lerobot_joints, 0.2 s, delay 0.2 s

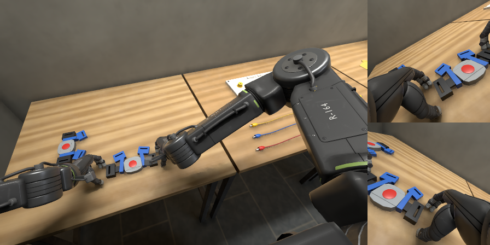R joints 93 30 -125 122 29 -62 124, 455 -40 816, 1 22 -98, 100 -3 1, 45, tips 12 10 105, 20 68 105, 5 68 106, -8 34 55, -18 33 50. L joints 87 58 -118 126 26 -48 101, 453 154 814, -1 -27 -96, -100 2 0, 45, tips 12 -10 105, 20 -68 105, 6 -68 105, -8 -34 55, -18 -33 50. Torso joints 674. Base. Camera 129 -22 1342, 64 -20 -74, -29 -96 0
{"right_j1.pos": 93.5, "right_j2.pos": 29.7, "right_j3.pos": -124.6, "right_j4.pos": 121.9, "right_j5.pos": 28.8, "right_j6.pos": -62.3, "right_j7.pos": 123.7, "right_grip.pos": 56, "right_thumb_x.pos": 12.5, "right_thumb_y.pos": 10.3, "right_thumb_z.pos": 104.6, "right_index_x.pos": 20.0, "right_index_y.pos": 68.2, "right_index_z.pos": 105.4, "right_middle_x.pos": 5.1, "right_middle_y.pos": 67.9, "right_middle_z.pos": 105.5, "right_ring_x.pos": -8.1, "right_ring_y.pos": 34.0, "right_ring_z.pos": 55.3, "right_little_x.pos": -17.6, "right_little_y.pos": 33.2, "right_little_z.pos": 49.8, "left_j1.pos": 86.5, "left_j2.pos": 58.3, "left_j3.pos": -118.5, "left_j4.pos": 126.2, "left_j5.pos": 25.7, "left_j6.pos": -47.8, "left_j7.pos": 101.2, "left_grip.pos": 56, "left_thumb_x.pos": 12.4, "left_thumb_y.pos": -10.2, "left_thumb_z.pos": 104.5, "left_index_x.pos": 20.0, "left_index_y.pos": -68.3, "left_index_z.pos": 105.3, "left_middle_x.pos": 5.8, "left_middle_y.pos": -67.6, "left_middle_z.pos": 105.1, "left_ring_x.pos": -8.2, "left_ring_y.pos": -33.8, "left_ring_z.pos": 55.0, "left_little_x.pos": -17.8, "left_little_y.pos": -32.7, "left_little_z.pos": 49.8, "t1.pos": 673.8, "forward.pos": 0.0, "left.pos": 0.0, "turn_left.pos": 0.0}

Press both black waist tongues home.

{"right_j1.pos": 94.1, "right_j2.pos": 30.5, "right_j3.pos": -125.3, "right_j4.pos": 122.1, "right_j5.pos": 29.1, "right_j6.pos": -60.3, "right_j7.pos": 121.4, "right_grip.pos": 56, "right_thumb_x.pos": 12.4, "right_thumb_y.pos": 10.6, "right_thumb_z.pos": 104.6, "right_index_x.pos": 20.0, "right_index_y.pos": 68.0, "right_index_z.pos": 105.4, "right_middle_x.pos": 5.1, "right_middle_y.pos": 67.7, "right_middle_z.pos": 105.7, "right_ring_x.pos": -8.1, "right_ring_y.pos": 34.2, "right_ring_z.pos": 55.0, "right_little_x.pos": -17.4, "right_little_y.pos": 33.2, "right_little_z.pos": 49.9, "left_j1.pos": 87.4, "left_j2.pos": 56.5, "left_j3.pos": -119.7, "left_j4.pos": 128.0, "left_j5.pos": 24.5, "left_j6.pos": -54.4, "left_j7.pos": 103.7, "left_grip.pos": 55, "left_thumb_x.pos": 12.2, "left_thumb_y.pos": -9.8, "left_thumb_z.pos": 104.5, "left_index_x.pos": 20.0, "left_index_y.pos": -68.5, "left_index_z.pos": 105.3, "left_middle_x.pos": 4.8, "left_middle_y.pos": -67.6, "left_middle_z.pos": 105.1, "left_ring_x.pos": -8.3, "left_ring_y.pos": -33.6, "left_ring_z.pos": 54.8, "left_little_x.pos": -17.2, "left_little_y.pos": -32.8, "left_little_z.pos": 49.2, "t1.pos": 673.7, "forward.pos": 0.1, "left.pos": 0.1, "turn_left.pos": 0.0}
